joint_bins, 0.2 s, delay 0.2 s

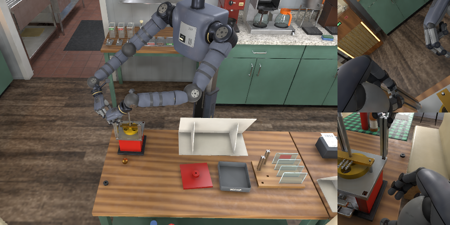R joints 45 22 -45 38 98 -63 -47, 590 -154 952, -34 39 -85, 72 69 2, 41, tips 15 19 124, 24 75 125, 6 75 125, -10 40 66, -21 39 60. L joints 46 7 -40 59 48 -57 -20, 653 7 1030, -1 -9 -100, -69 72 -6, 0, tips 16 -36 124, 16 -54 125, 7 -45 63, -10 -43 56, -22 -42 50. Torso joints 929. Base. Camera 1126 972 2000, -51 -56 -65, -75 66 1

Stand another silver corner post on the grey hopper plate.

128 128 128 128 128 128 128 109 128 128 128 128 128 128 128 128 128 128 128 128 128 128 128 128 128 128 127 128 129 127 0 128 128 128 128 128 128 128 128 128 128 128 128 128 128 128 128 128 128 128
